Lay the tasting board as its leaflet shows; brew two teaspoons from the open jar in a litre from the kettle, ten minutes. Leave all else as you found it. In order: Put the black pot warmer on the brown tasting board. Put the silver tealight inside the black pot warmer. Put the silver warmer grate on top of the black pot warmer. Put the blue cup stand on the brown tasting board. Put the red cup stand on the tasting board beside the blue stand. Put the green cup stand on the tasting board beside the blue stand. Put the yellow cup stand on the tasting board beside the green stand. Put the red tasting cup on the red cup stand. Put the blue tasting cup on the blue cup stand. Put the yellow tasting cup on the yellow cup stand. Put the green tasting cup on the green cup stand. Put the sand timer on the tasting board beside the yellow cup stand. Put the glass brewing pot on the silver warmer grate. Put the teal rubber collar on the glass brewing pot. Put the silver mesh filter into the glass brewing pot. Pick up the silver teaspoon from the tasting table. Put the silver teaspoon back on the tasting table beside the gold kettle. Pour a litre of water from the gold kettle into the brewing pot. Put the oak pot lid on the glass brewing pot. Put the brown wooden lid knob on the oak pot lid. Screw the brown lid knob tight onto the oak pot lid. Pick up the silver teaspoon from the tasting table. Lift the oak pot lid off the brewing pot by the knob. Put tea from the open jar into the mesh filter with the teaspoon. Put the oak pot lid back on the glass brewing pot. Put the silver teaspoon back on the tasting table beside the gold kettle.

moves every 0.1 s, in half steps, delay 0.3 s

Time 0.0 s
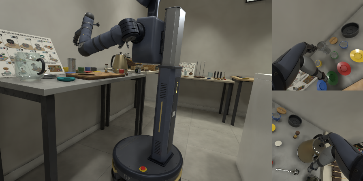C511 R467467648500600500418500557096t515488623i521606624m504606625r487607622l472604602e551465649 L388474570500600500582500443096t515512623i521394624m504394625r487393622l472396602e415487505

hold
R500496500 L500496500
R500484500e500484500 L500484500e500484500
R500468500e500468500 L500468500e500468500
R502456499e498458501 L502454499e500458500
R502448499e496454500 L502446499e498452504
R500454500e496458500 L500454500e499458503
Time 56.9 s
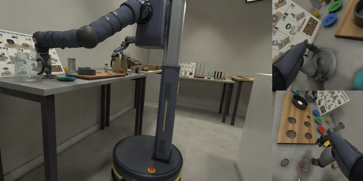C511 R459501599500600500413500450050t515514624i524579625m506580625r490540566l478539559e547440650 L367529477499600501543501410087t516505624i524404625m506403625r490460563l479461557e446479420

L501512497r500499497l500500498
hold
Lr500499498l500499498
hold
hold
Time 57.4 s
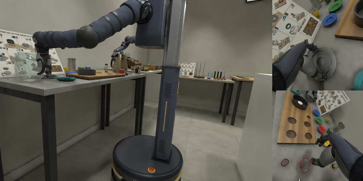C511 R459501599500600500413500450050t515514624i524579625m506580625r490540566l478539559e547440650 L367529477499600501543501410087t515505624i524404625m506403625r490460559l479461554e446479420

Lr500499499l500499499
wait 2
L499504498500500500500r499499499l500499499
L500506500
L500506500499502498500
hold
L500504500
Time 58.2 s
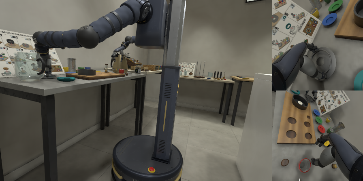C511 R459501599500600500413500450050t515514624i524579625m506580625r490540566l478539559e547440650 L367529477499600501543501410087t515505624i525404625m506403625r490458556l478459551e446479420

L500500500
L500498500
L500494500
hold
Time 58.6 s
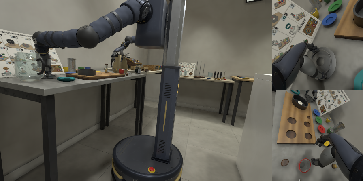C511 R459501598500600500413500450050t515514624i524579625m506580625r490540566l478539559e547440650 L367529477500600501543501410087t515505624i524404625m506403625r490458556l478458551e446479420

hold
hold
L500496500
L500492500
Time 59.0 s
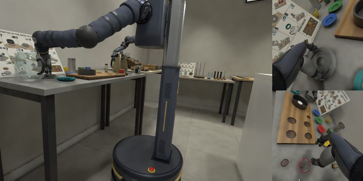C511 R459501598500600500413500450050t515514624i524579625m506580625r490540566l478539559e547440650 L367528477500600500542500409087t514505624i525404625m506403625r490458556l478458551e446479420

L500480500t502481502i498510501r500499500
L504468502
L518456510
L532448517
L541448524
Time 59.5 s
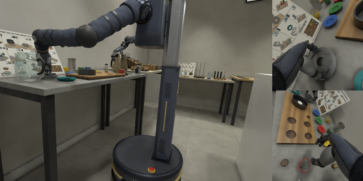C511 R459501598500600500413500450050t515514624i524579625m506580625r490540566l478539559e547440651 L368524477500600501542501409087t515505624i524404625m506403625r490457556l478458551e446477419

L545452526
L548460531500500500500
L552468534
L557476535
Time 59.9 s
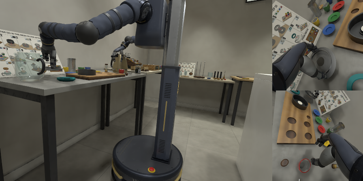C511 R459501598500600500413500450050t515514624i524579625m506580625r490540566l478539559e547440650 L376514482500600500542500409087t515505624i524404625m506403625r490457556l478458551e448475414

L560482535
L560492535t500491499i500505500m500506500
L496500498500500500500t499511498i501495499m500498500r500502507l501502507
L470502483
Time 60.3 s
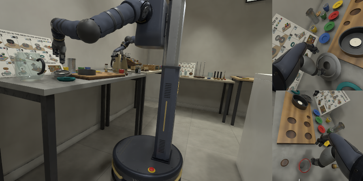C511 R459501599500600500413500450050t515514624i524579625m506580625r490540566l478539559e547440650 L386508489499600500543501410062t516488626i523413626m506410625r490457556l478458551e450474411

hold
Lr500500502
Lr500500502l500500502
Lt500501500r500500502
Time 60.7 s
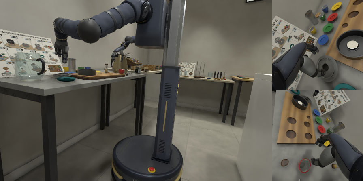C511 R458501598500600500413500450050t515514624i524579625m506580625r490540566l478539559e547440650 L388508490499600500543501410073t515497624i524409625m506409625r490459563l479460557e450474411

Lt500509500i500491500m500491500
Lt500514499i500487500m500485501r500501501
Li500489499m500487500r500501501
Li500495499
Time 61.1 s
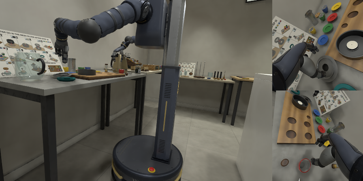C511 R459501599500600500413500450050t515514624i524579625m506580625r490540566l478539559e547440650 L388508490499600500543501410079t515500624i524406625m506406625r490459565l478460559e450474411

hold
hold
hold
hold
hold
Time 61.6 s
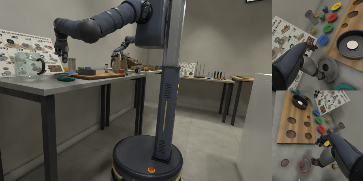C511 R459501598500600500413500450050t515514624i524579625m506580625r490540566l478539559e547440650 L388508490499600500543501410096t515512623i524395624m506393625r490460566l478460559e450474411

L500498500
L500496500
L500496500
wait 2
L497508495502496499500
L494518490505492497500
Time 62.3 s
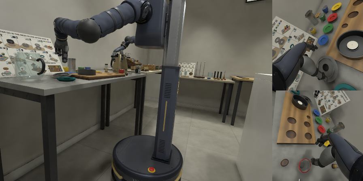C511 R459501598500600500413500450050t515514624i524579625m506580625r490540566l478539559e547440650 L388507490499600500543501410096t515512623i524395624m506393625r490460566l478460559e450474411

L489534483510488494500
L483546477514482491500
L483552477514480491500
L487552482512484493500
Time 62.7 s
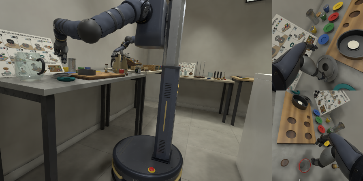C511 R459501599500600500413500450050t515514624i524579625m506580625r490540566l478539559e547440650 L387509489500600502545502411096t515512623i524395624m506393625r490460566l478460559e451474410

L493546493507492496500
L497538499502496499500
L501528502
L502516503
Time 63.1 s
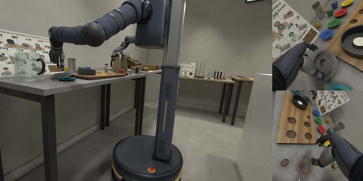C511 R459501598500600500413500450050t515514624i524579625m506580625r490540566l478539559e547440650 L384521485506599513557507418096t515512623i524395624m506393625r490460566l478460559e456479410

L501508502
hold
hold
hold
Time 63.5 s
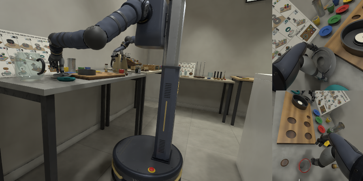C511 R459501599500600500413500450050t515514624i524579625m506580625r490540566l478539559e547440650 L384526485506599513558507419096t515512623i524395624m506393625r490460566l478460559e457480411

Lt500492501i500509501m500509500
Lt500489501m500512500
Lt500492501m500512500
Lt500498500i500501500m501500500
L502502499t500492502i500504501m500502500r500500499
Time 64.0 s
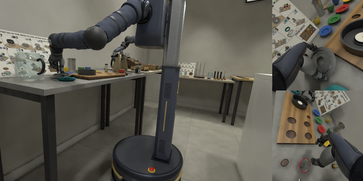C511 R459501598500600500413500450050t515514624i524579625m506580625r490540566l478539559e547440650 L384527485506599513558507419093t515507624i524400625m506398625r490460566l478460559e457480411

L502504499t500485502i499506501m500505500r500500497l501500498
L501506502t500481502i499509501m500508500
L501510502t501482502m500509501r500500497l501500497
Lt501481502i500509502r500500497
L501510502l500500498
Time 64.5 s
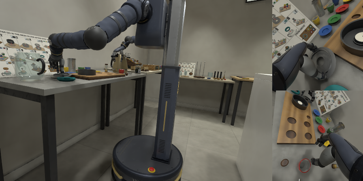C511 R459501598500600500413500450050t515514624i524579625m506580625r490540566l478539559e547440650 L384527485506599513558507419088t515505624i524402625m506401625r490460565l479460559e457480411

Li499509501r500500497l500500498
hold
Lr500499497l500499498
hold
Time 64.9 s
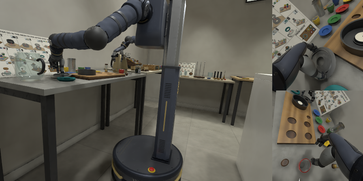C511 R459501598500600500413500450050t515514624i524579625m506580625r490540566l478539559e547440651 L384527485505599514558508419087t515505624i524403626m506402625r490460561l479460555e457481411

L500508500r500499498l500499498
hold
hold
L500504500r500499499l500499499
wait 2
Lr499499499
L500502500
L500500500
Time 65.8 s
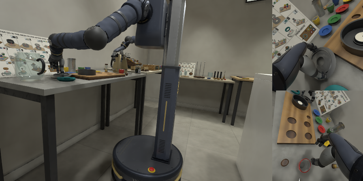C511 R459501598500600500413500450050t515514624i524579625m506580625r490540566l478539559e547440650 L384527485506599513558508419087t515505624i524403625m506402625r490458556l478458551e457481411

L500496500
L500492500
hold
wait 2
L500496500
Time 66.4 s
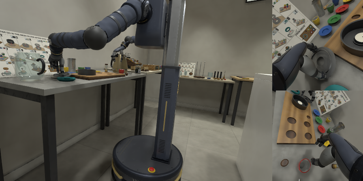C511 R459501598500600500413500450050t515514624i524579625m506580625r490540566l478539559e547440651 L384526485506599513558507419087t515504624i524402625m506402626r490458556l478458551e457480411

L500492500
L502478499
L504466502
L516456511498500501500
L530452521497500502500
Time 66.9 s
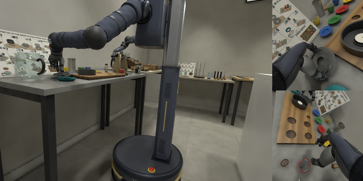C511 R459501598500600500413500450050t515514624i524579625m506580625r490540566l478539559e547440651 L384525485506599513558507419087t515504624i524402625m506402626r490458556l478458551e457480411

L538452526495502503500
L541456528492502503500
L546464532492500503500
L550474535495500503500
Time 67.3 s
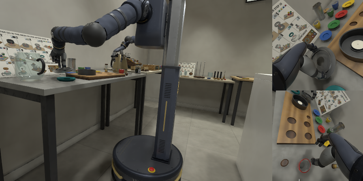C511 R459501598500600500413500450050t515514624i524579625m506580625r490540566l478539559e547440650 L388515488505599511558506419087t515504624i524402625m506402626r490458556l478458551e456476408

L553484535495500503500
L554492537492500503500
L554498537492502503500
L554500537495502503500
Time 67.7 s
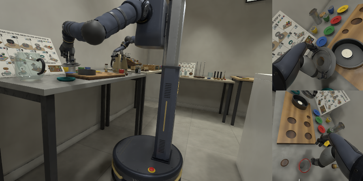C511 R459501598500600500413500450050t515514624i524579625m506580625r490540566l478539559e547440650 L398508495502600506558504418087t515504624i524402625m506402626r490458556l478458551e456476408

L553506535495500503500
L549508533494500502500
L535508525
L521506515498500501500
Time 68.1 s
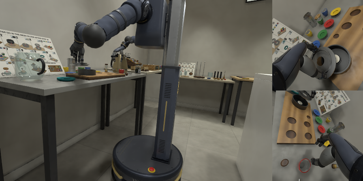C511 R459501599500600500413500450050t515514624i524579625m506580625r490540566l478539559e547440650 L410508503500600501557501418087t515504624i524402625m506402626r490458556l478458551e455481412

L511504507
hold
hold
hold
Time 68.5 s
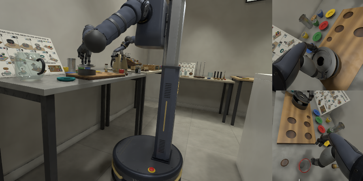C511 R459501599500600500413500450050t515514624i524579625m506580625r490540566l478539559e547440650 L417510508499600498557499418087t515504624i524402625m506402626r490458556l478458551e456484415

L500502500
L500506500499500503500
L500512500499500506500
L501516502499500506500
L500518500498500504500
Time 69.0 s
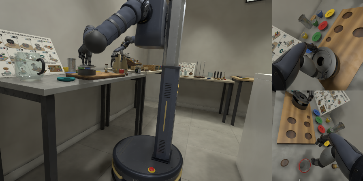C511 R459501599500600500413500450050t515514624i524579625m506580625r490540566l478539559e547440650 L417511508499600498557499418087t515504624i524402625m506402626r490458556l478458551e456484415

L500516500
L500510500t502482502i499510502r500499500
L500506500
hold
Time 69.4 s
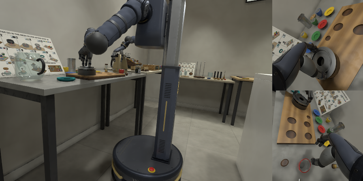C511 R459501598500600500413500450050t515514624i524579625m506580625r490540566l478539559e547440650 L417514508495600497557500418087t515504624i524402625m506402626r490458556l478458551e457485415

hold
R506496513 L502500499t500487501i500508501m500506500
R512492530 Lt500496501i500503501m500502500
R521492555 L502498499t500501500i500499500m500499500
